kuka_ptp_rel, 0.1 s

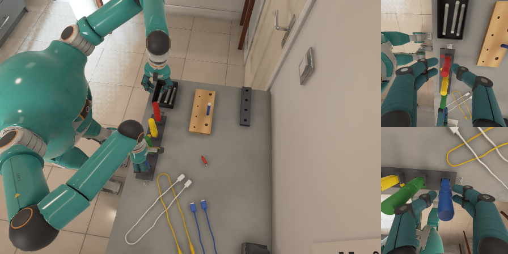R joints 144 75 -98 120 112 -80 153, 438 -164 117, 0 0 -100, 13 -99 0, 30, tips 0 -24 146, 12 23 146, -12 23 147. L joints 142 63 -83 104 -57 96 73, 438 101 198, -12 0 -99, 99 1 -12, 24, tips 0 21 146, 12 -20 146, -12 -21 146. Torso joints 331. Base. Camera 639 -433 948, -6 46 -89, 99 15 2

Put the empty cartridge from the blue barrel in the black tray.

R: PTP_REL {A1 -0.08, A2 -0.12, A3 0.03, A4 -0.15, A5 0.01, A6 -0.01, A7 -0.16}
R: GRIP(28.3)
R: SET_thumb({thumb_x 0.0, thumb_y 2.1, thumb_z 0.5})
R: SET_index({index_x 0.0, index_y -1.7, index_z 0.0})
R: SET_middle({middle_x 0.0, middle_y -2.1, middle_z 0.0})
L: GRIP(24.6)
